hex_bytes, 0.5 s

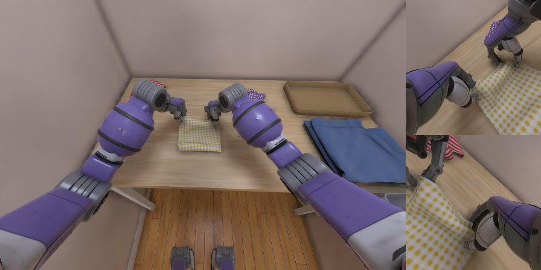R 46 500 436, -3 99 -10, -26 9 96, 44, tips 15 17 125, 24 75 125, 6 76 125, -10 40 66. L -91 454 401, 5 100 -7, -25 -5 -97, 0, tips 17 -42 123, 24 -57 125, 6 -56 125, -10 -43 56. Base. Head 0 54. Camera 1317, 0 81 58, 100 0 0

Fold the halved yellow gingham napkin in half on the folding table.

8017EC80080F80B800D5780D8D87E77F07617F18007757DD7FA8017BF800800800800800800FFF800800800800800800800800800800800800800800800800800
